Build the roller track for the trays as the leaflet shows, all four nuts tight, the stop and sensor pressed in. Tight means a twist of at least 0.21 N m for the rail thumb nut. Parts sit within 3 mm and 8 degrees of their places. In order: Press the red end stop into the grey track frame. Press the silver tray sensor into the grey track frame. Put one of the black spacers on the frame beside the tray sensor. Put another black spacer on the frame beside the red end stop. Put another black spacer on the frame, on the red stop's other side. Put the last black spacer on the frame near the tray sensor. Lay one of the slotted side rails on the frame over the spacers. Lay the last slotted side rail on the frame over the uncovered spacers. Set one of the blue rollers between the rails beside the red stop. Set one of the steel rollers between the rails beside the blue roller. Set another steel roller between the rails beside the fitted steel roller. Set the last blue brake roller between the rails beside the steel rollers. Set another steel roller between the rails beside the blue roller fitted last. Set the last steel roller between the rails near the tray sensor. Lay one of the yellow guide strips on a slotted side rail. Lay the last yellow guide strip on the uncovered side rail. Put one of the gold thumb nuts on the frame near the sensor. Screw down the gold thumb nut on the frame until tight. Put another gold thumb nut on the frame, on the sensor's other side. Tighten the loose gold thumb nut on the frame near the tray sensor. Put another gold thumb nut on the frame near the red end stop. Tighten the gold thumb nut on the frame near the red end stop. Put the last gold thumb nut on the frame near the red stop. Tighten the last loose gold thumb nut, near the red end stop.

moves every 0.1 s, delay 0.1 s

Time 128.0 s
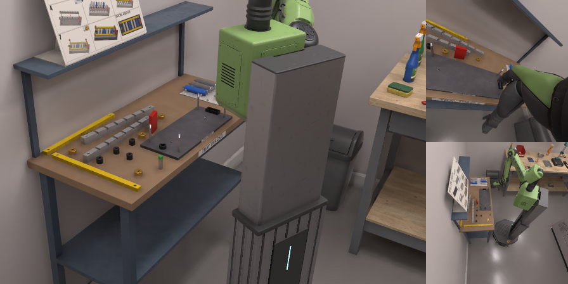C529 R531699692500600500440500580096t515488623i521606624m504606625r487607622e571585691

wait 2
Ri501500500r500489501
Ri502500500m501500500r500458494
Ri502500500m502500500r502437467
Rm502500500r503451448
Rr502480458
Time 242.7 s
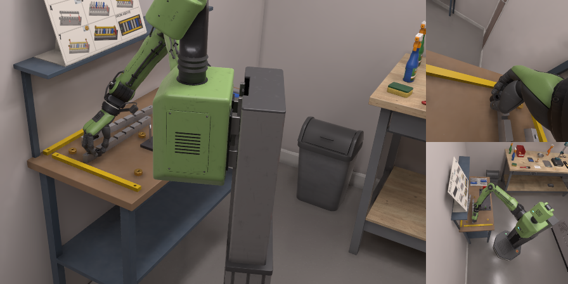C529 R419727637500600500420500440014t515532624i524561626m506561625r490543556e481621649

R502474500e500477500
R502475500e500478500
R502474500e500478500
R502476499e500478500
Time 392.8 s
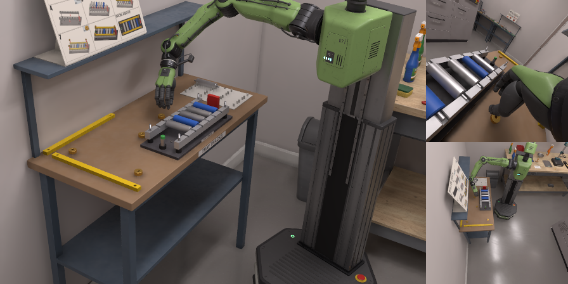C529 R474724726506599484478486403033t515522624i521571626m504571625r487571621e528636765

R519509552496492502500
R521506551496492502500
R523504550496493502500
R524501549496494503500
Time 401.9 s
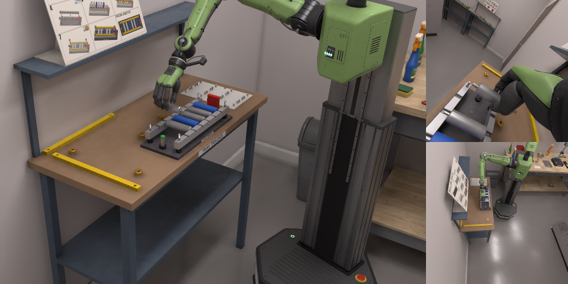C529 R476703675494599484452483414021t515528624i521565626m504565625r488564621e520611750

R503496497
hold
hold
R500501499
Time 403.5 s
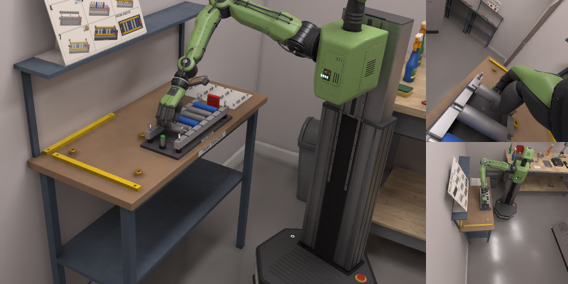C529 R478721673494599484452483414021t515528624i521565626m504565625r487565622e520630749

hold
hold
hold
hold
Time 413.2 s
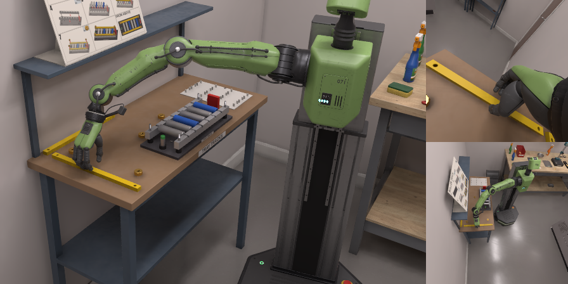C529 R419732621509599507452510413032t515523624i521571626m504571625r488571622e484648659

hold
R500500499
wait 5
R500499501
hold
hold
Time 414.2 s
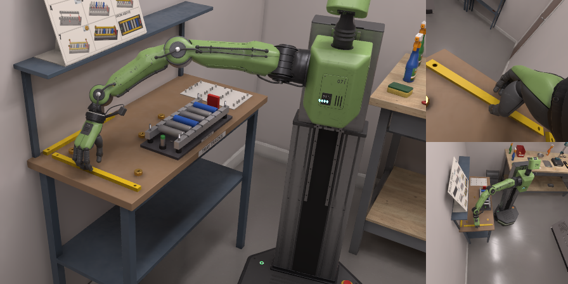C529 R418732621509599507452510413032t515523624i521571626m504571625r488571622e484648659

R500500500
hold
R500500500500500501500
R500503500498500502500
R500506499497500503500
R501508500497500504500
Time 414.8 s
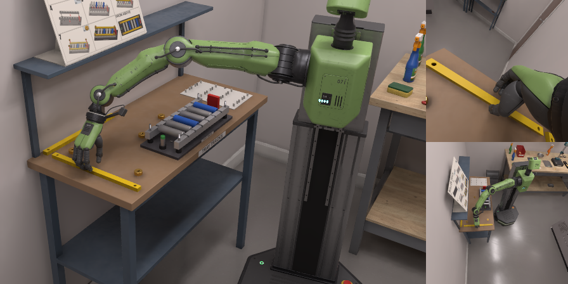C529 R418733621506600505452507413032t515523624i521571626m504571625r488571622e484648661

R501508500497501504500
R501508500496501504500
R501508501497501504500
R501506501498501503500
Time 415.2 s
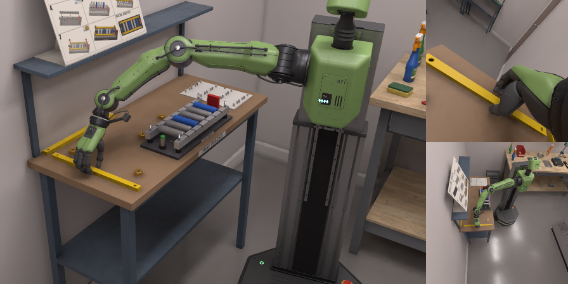C529 R418737621500600500450500413032t515523624i521571626m504571625r488571622e485650665

R501504500
R501501500499500501500
hold
R500500500
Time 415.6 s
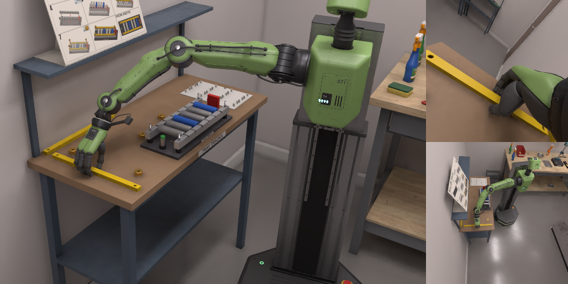C529 R418738621498600499450498413032t515523624i521571626m504571625r488571622e485651667

Rt500504500i500495500m500496500r500496500
Ri500494500m500495500r500495500
Rt500504500i500494500m500495500r500495500
Rt500504500i500494500m500495500r500495500
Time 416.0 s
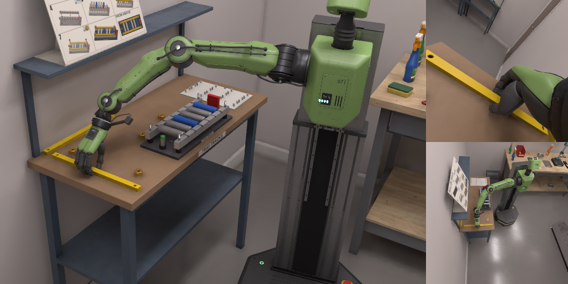C529 R418738621498600499450498413024t515527624i521565626m504566625r488566622e485651667

Rt500504500i500494500m500495500r500495500
Rt500504500i500493500m500495500r500495500
Rt500499500i500499499m500495500r500495500
Rt500501500i499497499m500499500r500493500
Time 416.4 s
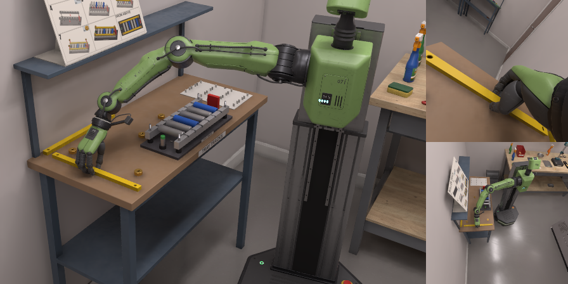C529 R418738621498600499450498413017t515528625i522560626m504561626r488561622e485651667

Rt500507498i499495498m500500499
Rt501512497i500493498m500499498r500498499
Rm500498499r500498499
Rt500510498i500495499
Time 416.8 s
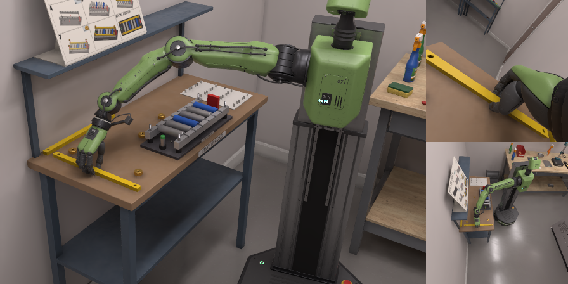C529 R418738621498600499450498413016t515528625i521559626m504560625r487559622e485651667

Rm500499500r500498499
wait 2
R500500500
R500496500e500496500
R500489500e500489500
R501481500e500482500
R501474500e500477499
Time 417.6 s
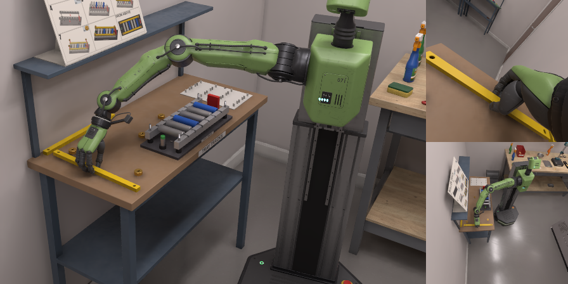C529 R418735621498600499450498413016t515528625i521559626m504560625r487559622e485646667

R501470500e500476498
R501472500e500476499
R502475500e500477499
R502476500e500478500
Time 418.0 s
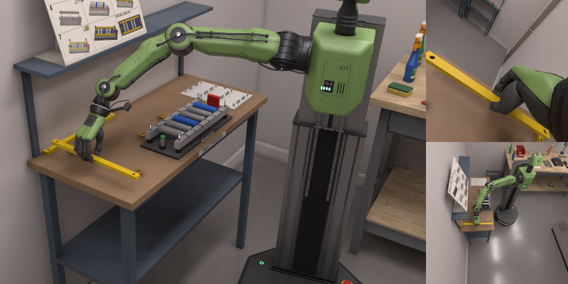C529 R418724621499600499451499413016t515528625i521559626m504560625r487559622e485636667

R502476501e500478500
R502475501e500478500
R502477501e500478500
R502482500e500479501
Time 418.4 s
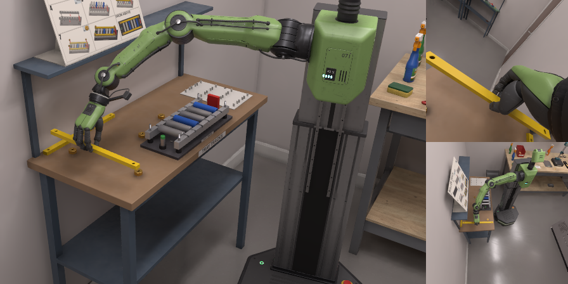C529 R418714621499600499451499413016t515528625i521559626m504560625r487559622e485626667

R502491500
hold
R499500500
hold
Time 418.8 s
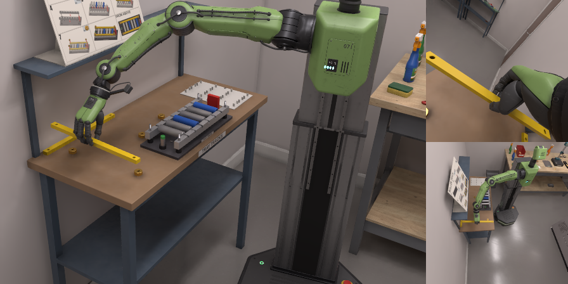C529 R419711621498600499450498413016t515528625i521559626m504560625r487559622e485623667

hold
R509501491499497500500
R519502482499493500500
R527503475498490499500
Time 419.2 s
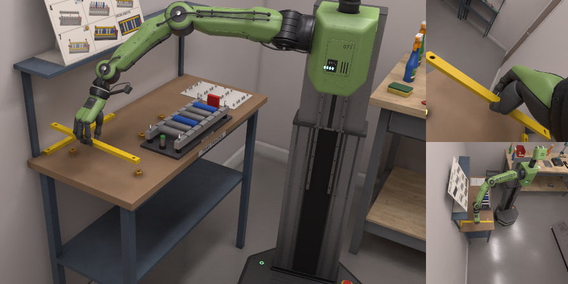C529 R421711618498600498453498412016t515528625i521559626m504560625r487559622e485622667

R531503471497488499500
R534502470497487500500
R536500471497487500500
R537498472496488500500
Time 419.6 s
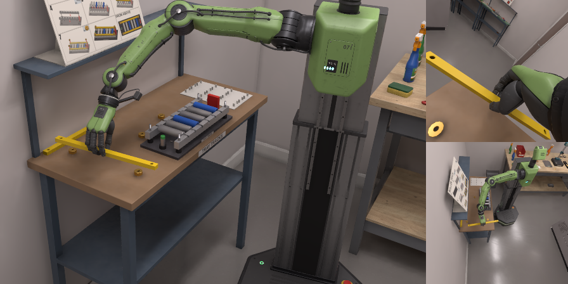C529 R433712605499600495469495405016t515529625i521559626m504560625r487559622e485621666

R538497473496488500500
R537496475496487501500
R535495478496488501500
R529495483496491501500
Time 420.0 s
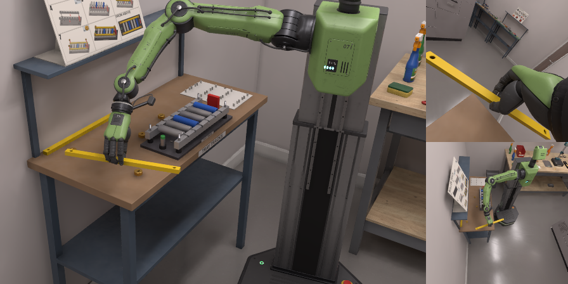C529 R449711593499599489487489401016t515529625i521559626m504560625r487559622e485619665

R522495488497493500500
R512497494
hold
R501499499
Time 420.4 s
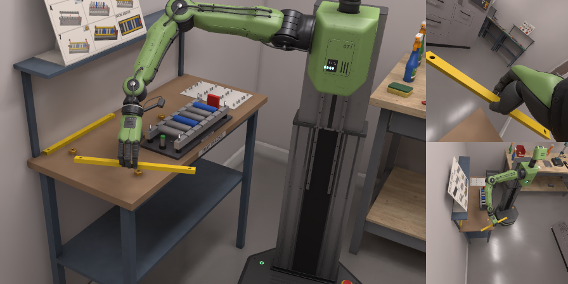C529 R456710588500599486495486401016t515529625i521559626m504560625r487559622e485619666

hold
R501499500500499500500 B499500498
B494500492
B484500479
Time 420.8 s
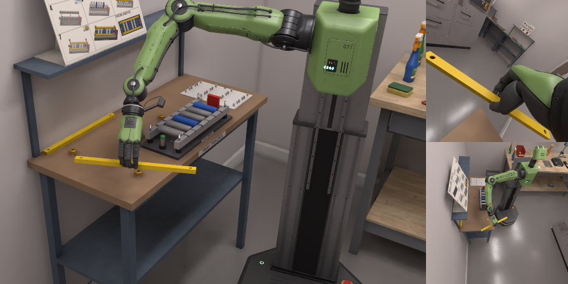C529 R456710590500599486495486401016t515529625i521559626m504560625r487559622e485619667

B472501463
R500498505 B461502448
R500498506t499510497m500498499 B453503438
B447503433
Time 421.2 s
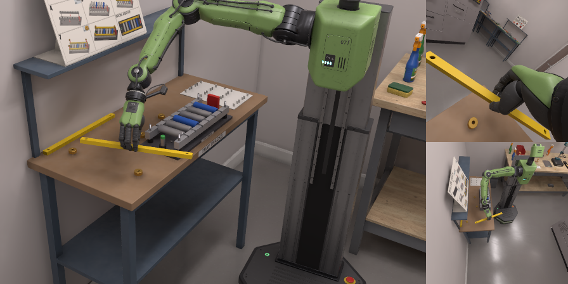C529 R453710628498599486481486403016t515529625i521559626m504560625r487559622e493619700

B444504429
R501499499 B444504428
B446504431
B450503439
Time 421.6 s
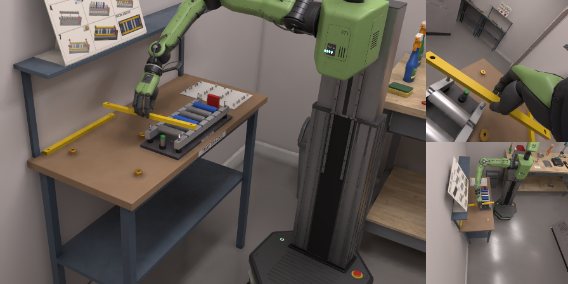C529 R460710685495599487461486409016t515529624i521559626m504560625r487559622e514619747

B458502448
B468501459
R499500496 B479501473
R498501495 B490501488
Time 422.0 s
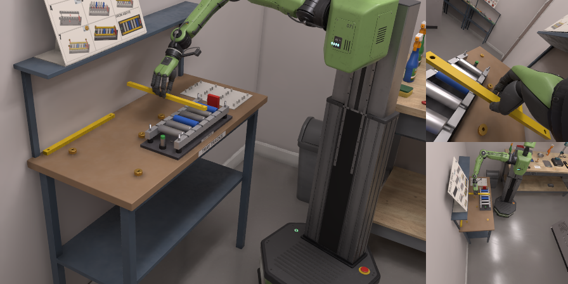C529 R470709719493599487450486415016t515529624i521559626m504560625r487559622e532619773

R499501495
hold
hold
R501499501
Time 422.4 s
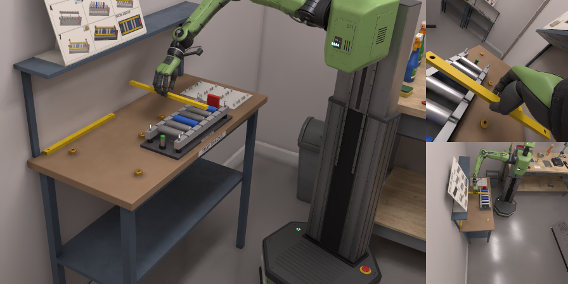C529 R470710718493599488449486415016t515529624i521559626m504560625r487559622e532619773

hold
hold
hold
R504498494501495500500 B500500500
